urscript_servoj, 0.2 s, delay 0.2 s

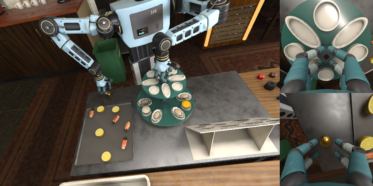R joints 45 117 -122 140 -151 34 -94, 93 -386 72, 0 0 -100, 82 -57 0, 42, tips 19 -29 131, 19 29 131, -19 29 131, -19 -29 131. L joints 94 10 -96 100 -87 84 27, 375 -50 267, 1 1 -100, 44 -90 0, 4, tips 19 10 130, 19 -11 130, -19 -11 130, -19 10 130. Torso joints 810. Base. Camera 864 -310 824, -63 14 -77, 39 91 -15
servoj([0.7937, 2.0385, -2.1329, 2.4359, -2.6373, 0.5903, -1.6412]) # right
rq_move(160) # right
set_thumb([0.019, -0.029, 0.131]) # right
set_index([0.019, 0.029, 0.131]) # right
set_middle([-0.019, 0.029, 0.131]) # right
set_ring([-0.019, -0.029, 0.131]) # right
servoj([1.6478, 0.1664, -1.6712, 1.7520, -1.5242, 1.4747, 0.4656]) # left
rq_move(246) # left
set_thumb([0.019, 0.010, 0.130]) # left
set_index([0.019, -0.011, 0.130]) # left
set_middle([-0.019, -0.011, 0.130]) # left
set_ring([-0.019, 0.010, 0.130]) # left
set_torso([0.810])
set_base([0.000, 0.000, 0.0000])

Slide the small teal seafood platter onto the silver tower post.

servoj([0.7945, 2.0383, -2.1352, 2.4353, -2.6400, 0.5894, -1.6397]) # right
set_middle([-0.019, 0.028, 0.131]) # right
servoj([1.6425, 0.1655, -1.6765, 1.7546, -1.5312, 1.4692, 0.4696]) # left
rq_move(255) # left
set_thumb([0.017, -0.010, 0.120]) # left
set_index([0.022, 0.024, 0.104]) # left
set_middle([-0.016, 0.021, 0.108]) # left
set_ring([-0.016, -0.023, 0.106]) # left
set_base([0.000, 0.000, -0.0001])
